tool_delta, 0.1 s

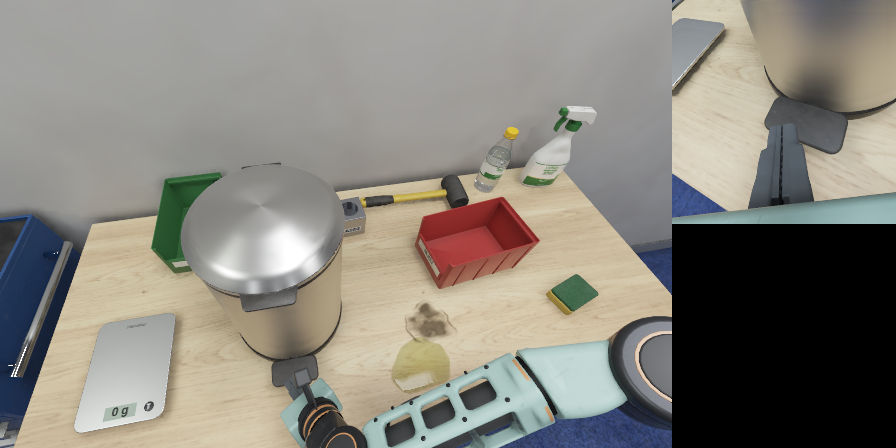R -93 676 136, -51 62 59, 76 0 65, 0. Camera 749, 0 80 60, 100 0 0

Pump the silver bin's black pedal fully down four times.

R498515519499500501501
